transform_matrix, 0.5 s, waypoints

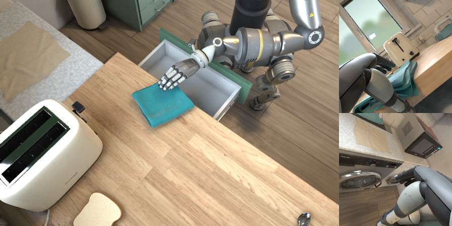R 550 23 1115, 1 0 -100, 100 0 1, 81, tips 13 -10 103, 18 89 104, 3 89 105, -11 90 102, -24 88 86. L 466 484 926, 61 36 -71, -57 -42 -71, 81, tips 13 10 103, 18 -89 104, 3 -89 105, -11 -89 102, -23 -87 86. Camera 481 965 1696, -1 -43 -90, -99 9 -4
right matrix: 0.001 1.000 0.005 0.550 1.000 -0.001 0.001 0.023 0.001 0.005 -1.000 1.115; gripper: 0.081; thumb: 0.013 -0.010 0.103; index: 0.018 0.089 0.104; middle: 0.003 0.089 0.105; ring: -0.011 0.090 0.102; little: -0.024 0.088 0.086
left matrix: 0.550 -0.568 0.612 0.466 -0.834 -0.421 0.357 0.484 0.055 -0.707 -0.705 0.926; gripper: 0.081; thumb: 0.013 0.010 0.103; index: 0.018 -0.089 0.104; middle: 0.003 -0.089 0.105; ring: -0.011 -0.089 0.102; little: -0.023 -0.087 0.086

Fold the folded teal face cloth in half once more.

left matrix: 0.709 -0.565 0.422 0.464 -0.705 -0.589 0.396 0.479 0.025 -0.578 -0.816 0.931
